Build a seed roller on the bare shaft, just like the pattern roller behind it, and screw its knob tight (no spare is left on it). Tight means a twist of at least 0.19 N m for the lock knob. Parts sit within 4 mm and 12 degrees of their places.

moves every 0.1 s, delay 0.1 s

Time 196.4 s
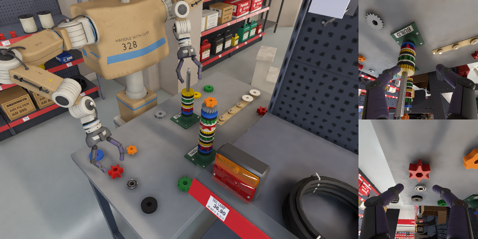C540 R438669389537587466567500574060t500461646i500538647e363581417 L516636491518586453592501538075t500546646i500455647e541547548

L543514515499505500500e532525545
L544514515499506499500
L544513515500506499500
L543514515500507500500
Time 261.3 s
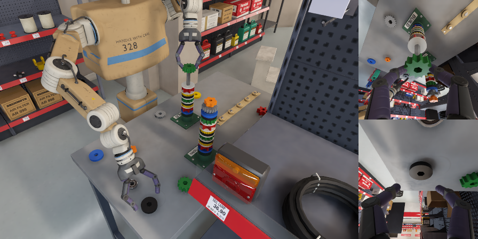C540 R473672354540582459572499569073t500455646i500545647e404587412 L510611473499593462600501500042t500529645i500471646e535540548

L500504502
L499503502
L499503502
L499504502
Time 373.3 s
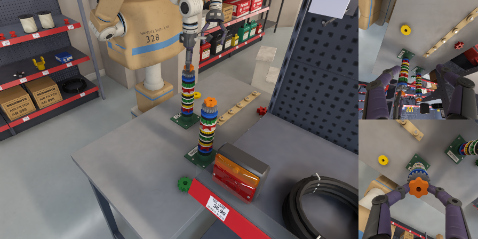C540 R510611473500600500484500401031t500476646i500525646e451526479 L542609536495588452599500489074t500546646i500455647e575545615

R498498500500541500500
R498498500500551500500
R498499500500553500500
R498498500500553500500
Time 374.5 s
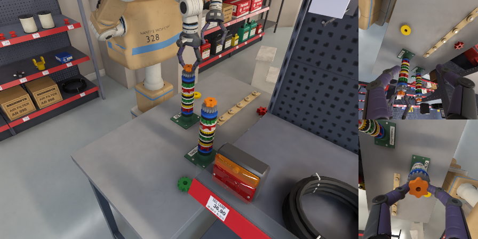C540 R510611473500600500423500564031t500476646i500524646e454533471 L542609536495588452599500489074t500546646i500455647e575545615

R497498500500555500500e502501501
R498498500500554500500e502501501
R498499500500553500500e503501500
R498499501501554500500e502501501
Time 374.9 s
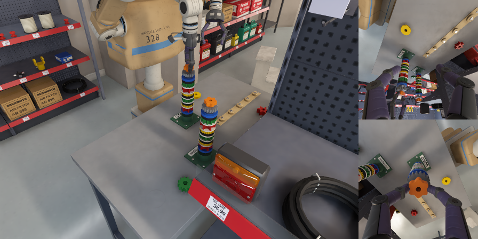C540 R510611473501600500480500598031t500476646i500524646e453533471 L542609536495588452599500489074t500546646i500455647e575545615

R498499501501554500500e502501501
R498499500500554500500
R498498500500554500500e502501501
R498498500500554500500e500499502
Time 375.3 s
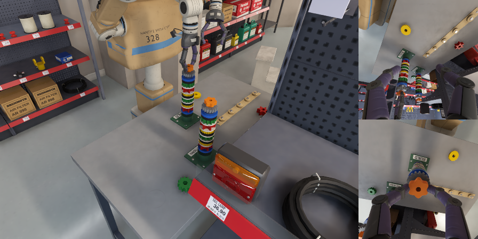C540 R510611473501600500561500579031t500476646i500524646e454533471 L542609536495588452599500489074t500546646i500455647e575545615

R498499501500554500500e501499502
R498499501500554499500e501500500
R498498501500553499500e501502500
R498498500501553500500e501502500
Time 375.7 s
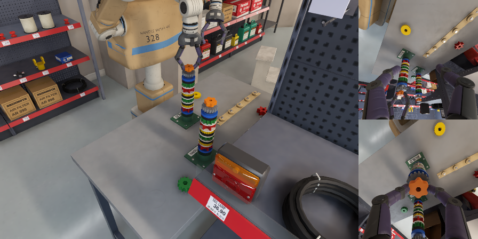C540 R510611473501600499599499515031t500476646i500524646e454533472 L542609536495588452599500489074t500546646i500455647e575545615

R498499500501554500500
R498499500500546500500
R498499501500532500500e502503499
R498499501500518500500
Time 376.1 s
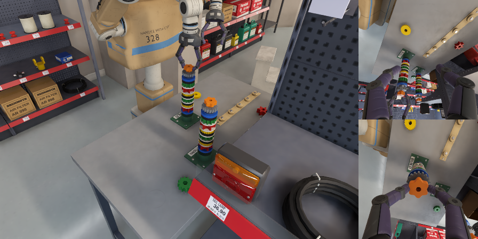C540 R510611473500600500586500448031t500476646i500524646e454534470 L542609536495588452599500489074t500546646i500455647e575545615

R498498501500507499500
hold
R498499500500500500500
hold
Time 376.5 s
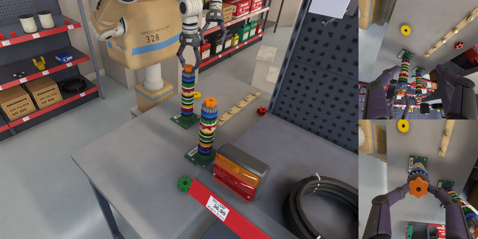C540 R510611473501600500580499440031t500476646i500524646e454534470 L542609536495588452599500489074t500546646i500455647e575545615

hold
Ri500481494
Rt500506499i500491498
Rt500499500i500501500
Rt500498500i500502500
Rt500496500i500504500
Rt500490500i500509500
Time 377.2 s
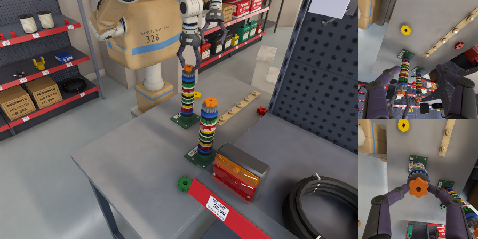C540 R510611473500600499580500440036t500474646i500527647e454534470 L542609536495588452599500489074t500546646i500455647e575545615

Ri500509500
Ri500506500
hold
hold
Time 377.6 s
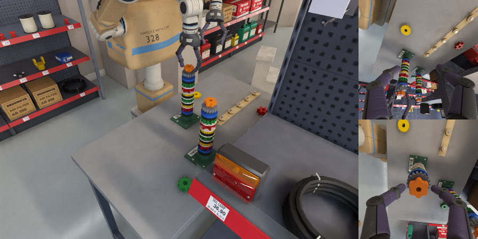C540 R510611473500600499580500440053t500465646i500535647e454534470 L542609536495588452599500489074t500546646i500455647e575545615

hold
R498499501500495500500
R498498501500488500500
R498498500500473500500
R498499500500457499500e498493507
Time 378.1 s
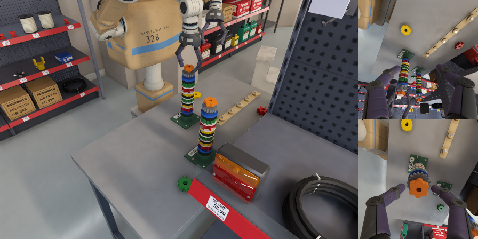C540 R510611473500600500586500449053t500465646i500535647e454534471 L542609536495588452599500489074t500546646i500455647e575545615

R498499500500447499500
R498499500500444500500
R498499500500442500500
R499499500500443500500e498492510
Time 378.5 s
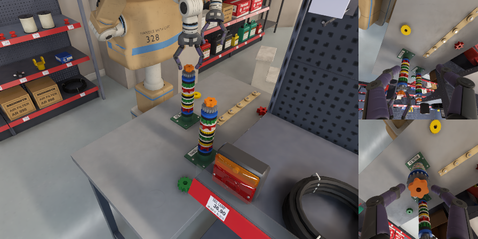C540 R510611473500600500598500522053t500465646i500535647e453531474 L542609536495588452599500489074t500546646i500455647e575545615

R498499500500444500500
R498499500500444500500
R498499500500444499500e500498503
R498499500500442499500e500500500
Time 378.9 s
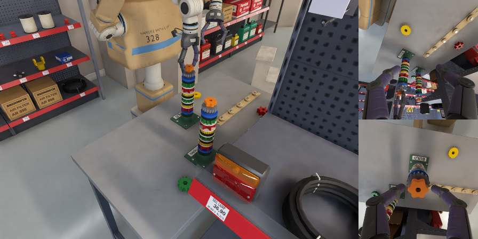C540 R510611473500600500553500585053t500465646i500535647e452528477 L542609536495588452599500489074t500546646i500455647e575545615

R498498500500442499500e501501499
R498498500500442500500e502501500
R498499501500443500500
R498499501499443500500e502501501
